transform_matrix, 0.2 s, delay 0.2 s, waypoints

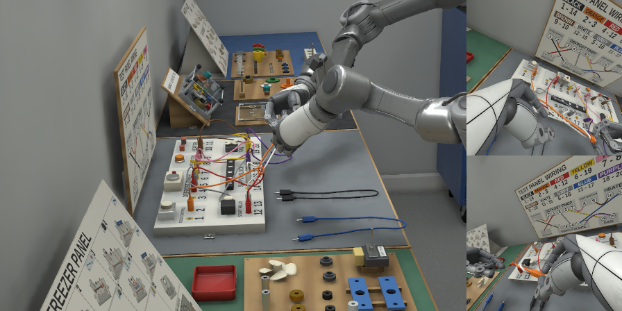R 595 -2 143, -4 85 -53, 100 5 0, 0, tips 18 40 123, 19 61 124, 7 49 68, -11 47 60. L 594 135 166, 4 -81 -58, -85 -33 41, 11, tips 15 -31 134, 16 -70 135, 7 -47 80, -11 -44 71. Base. Camera 664 1783 734, 3 -94 -34, -100 -2 -5
right matrix: -0.027 0.999 -0.038 0.595 0.530 0.046 0.847 -0.002 0.847 0.002 -0.531 0.143; gripper: 0.000; thumb: 0.018 0.040 0.123; index: 0.019 0.061 0.124; middle: 0.007 0.049 0.068; ring: -0.011 0.047 0.060
left matrix: 0.523 -0.851 0.037 0.594 -0.479 -0.331 -0.813 0.135 0.704 0.408 -0.581 0.166; gripper: 0.011; thumb: 0.015 -0.031 0.134; index: 0.016 -0.070 0.135; middle: 0.007 -0.047 0.080; ring: -0.011 -0.044 0.071
base: 0.000 0.000 0.000

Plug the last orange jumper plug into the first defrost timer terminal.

right matrix: -0.026 0.999 -0.040 0.595 0.530 0.047 0.847 -0.001 0.848 0.001 -0.531 0.143; thumb: 0.016 0.053 0.118; index: 0.021 0.049 0.118
left matrix: 0.524 -0.851 0.037 0.595 -0.479 -0.330 -0.813 0.120 0.704 0.408 -0.581 0.180; gripper: 0.014; thumb: 0.015 -0.029 0.134; index: 0.016 -0.072 0.135; ring: -0.011 -0.043 0.071
base: 0.000 0.000 0.001
